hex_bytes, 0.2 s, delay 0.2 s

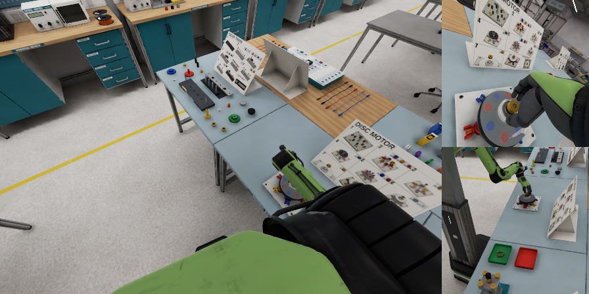R 352 736 301, 7 100 0, 97 -7 -22, 40, tips 15 19 124, 24 74 126, 6 75 125, -10 40 65. Base. Head -22 56. Camera 840, 0 83 56, 100 0 0

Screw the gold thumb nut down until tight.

80080080083880262E93E800800800800800800800800800800800800800800800800800
